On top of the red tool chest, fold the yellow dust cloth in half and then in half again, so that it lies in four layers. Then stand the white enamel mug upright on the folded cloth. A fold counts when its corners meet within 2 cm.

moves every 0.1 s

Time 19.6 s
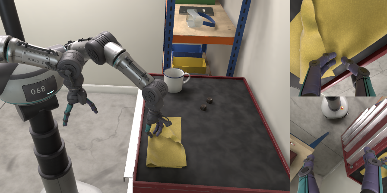C535 R454621394500600500575500566083t500450596i508549597m492549597e399567395 L510649406500600500423500437007t500510596i508491597m492491597e468584435

L510503516
L514500518
L516500519
L516500519
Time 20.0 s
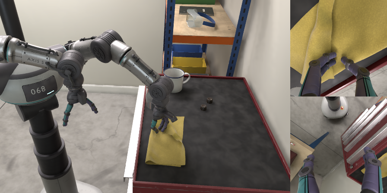C535 R454621394500600500575500566083t500450596i508549597m492549597e399567395 L515650413500600500423500437007t500510596i508491597m492491597e472584439

L518499517
L519499515
L520499515
L521499514
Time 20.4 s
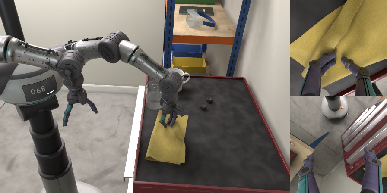C535 R454621394500600500575500566083t500450596i508549597m492549597e399567395 L524650420500600500423500437007t500510596i508491597m492491597e477587443

L521499513500500499500
L521499513499500498500
L521499512499500497500
L521498510498500496500
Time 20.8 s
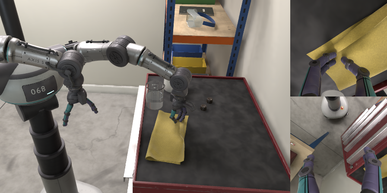C535 R454621394500600500575500566083t500450596i508549597m492549597e399567395 L533649425502600499423501437007t500510596i508491597m492491597e483593447

L518494508498500496500
L515489506498500496500
L509487504498500497500
L504488502
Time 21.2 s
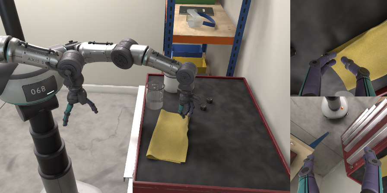C535 R454621394500600500575500566083t500450596i508549597m492549597e399567395 L540646428508600496423503437007t500510596i508491597m492491597e485596451

L501492500
hold
hold
hold
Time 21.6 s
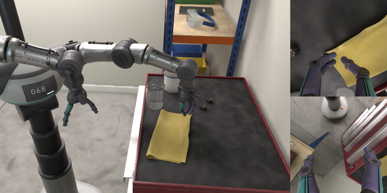C535 R454621394500600500576500566083t500450596i508549597m492549597e399567395 L540644428508600496423503436007t500510596i508491597m492491597e485596451

L498499501500498500500t500503500i500497500m500497500
L496498502500494500500t500505500i500495500m500495500
L495497503500489501500
L493497504501485502500t500503500
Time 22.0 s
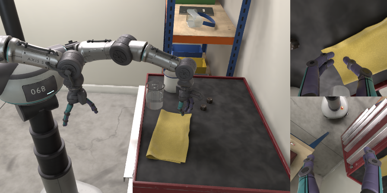C535 R454621394500600500576500566083t500450596i508549597m492549597e399567395 L538643429507600497431502428016t500514596i508487597m492487597e484592451

L492497505501483503500
L491496505500482503500
L491496505500482503500
L491496505501482503500
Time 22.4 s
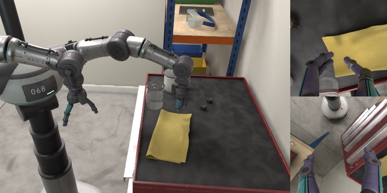C535 R454621394500600500576500566083t500450596i508549597m492549597e399567395 L535642431503600499452500412017t500515596i508486597m492486597e482588450

L492496505501482503500
L492496505500484502500
L494497504500488501500
L496498502500492501500
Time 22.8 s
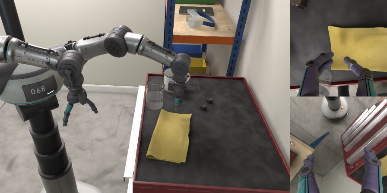C535 R454621394500600500576500566083t500450596i508549597m492549597e399567395 L532640433501600500472500404018t500515596i508486597m492486597e480584450

L498499501500496501500
hold
hold
L500505499
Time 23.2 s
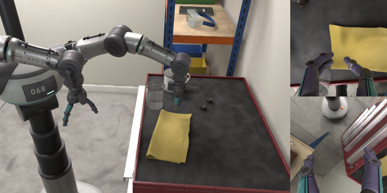C535 R454621394500600500575500566083t500450596i508549597m492549597e399567395 L531640433500600500474500403018t500515596i508486597m492486597e480584450

L499510499
L499515498
L499519498
L499517498
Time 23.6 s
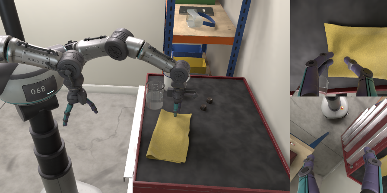C535 R454621394500600500576500566083t500450596i508549597m492549597e399567395 L531648432500600500474500403018t500515596i508486597m492486597e481587449

L500512499
L500508500
L500505500
hold
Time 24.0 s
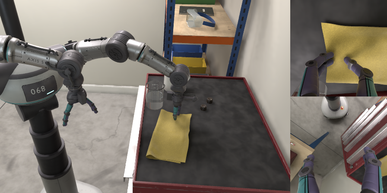C535 R454621394500600500575500566083t500450596i508549597m492549597e399567395 L531650432500600500474500403017t500515596i508486597m492486596e481588448

Lm500499500
hold
Li500499500
Lt500498500i500501500m500501500
Lt500495500i500504500m500504500
hold
Lt500495500i500504501m500504501
Lt500495500i500504501m500504501
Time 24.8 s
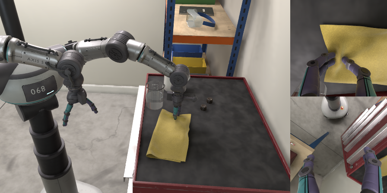C535 R454621394500600500576500566083t500450596i508549597m492549597e399567395 L531650432500600500474500403010t500511596i508489596m492490596e481588448

Lt500495500i500504501m500504501
Lt500495500i500505500m500505500
Lt500494500i500505500m500505500
Lt500494500i500505500m500505500
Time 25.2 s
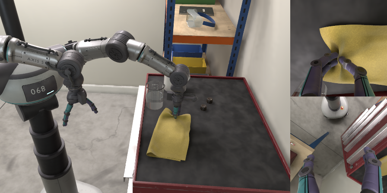C535 R454621394500600500575500566083t500450596i508549597m492549597e399567395 L531650432500600500474500403000t500506596i508494597m492495597e481588448

Lt500494499i500505500m500505500
Lt500499499i500506500m500506500
Li500506499m500502499
Li500507499
Lt500492497i500504498m500505498
Lt500489495i500505497m500507497
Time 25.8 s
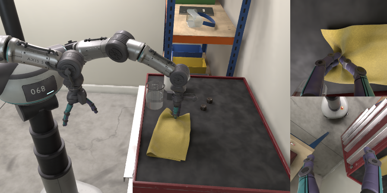C535 R454620394500600500575500566083t500450596i508549597m492549597e399567395 L531650432500600500474500403000t500506597i508498597m492497597e481588448

Li500505497
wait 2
L500497497
L499490493
L498479487
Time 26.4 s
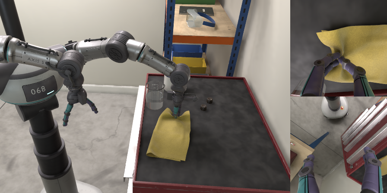C535 R454621394500600500576500566083t500450596i508549597m492549597e399567395 L531648431500600500474500403000t500505597i508497597m492497597e481588448

L496471482
L494468477
L493469472
L491475468499500498500
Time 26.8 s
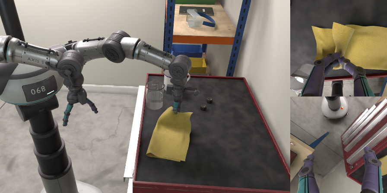C535 R454620394500600500575500566083t500450596i508549597m492549597e399567395 L529635421500600500474500403000t500505596i508497597m492497597e479588445

L490483466498500497500
L490495465496500496500
L490506465495500495500
L491518468496500495500
